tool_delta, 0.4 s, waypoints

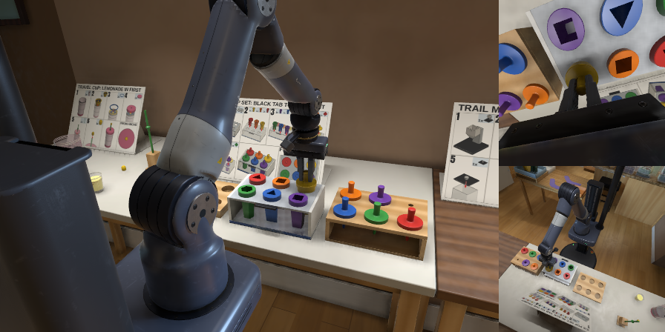R 132 467 883, 3 100 8, -91 0 41, 15. Base. Camera 596, -3 43 90, 100 6 0

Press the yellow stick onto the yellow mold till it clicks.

R499501506501504500492 B500500500
